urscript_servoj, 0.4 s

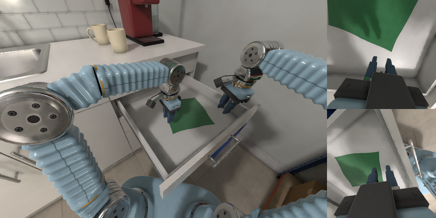R joints 19 7 41 91 -20 88 87, 438 -189 764, 5 7 -100, -89 -44 -7, 26. L joints -25 13 15 100 -19 81 -8, 392 47 710, 0 1 -100, -79 -61 0, 27. Torso joints 184. Camera 53 13 1092, 71 12 -69, 17 -99 0
servoj([0.3238, 0.1135, 0.7176, 1.5827, -0.3493, 1.5390, 1.5181]) # right
rq_move(185) # right
servoj([-0.4325, 0.2246, 0.2623, 1.7483, -0.3332, 1.4184, -0.1320]) # left
rq_move(181) # left
set_torso([0.184])

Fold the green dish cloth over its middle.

servoj([0.2621, 0.2697, 0.6907, 1.6645, -0.4946, 1.4355, 1.6869]) # right
servoj([-0.4570, 0.3109, 0.3048, 1.7660, -0.3549, 1.3403, -0.2464]) # left
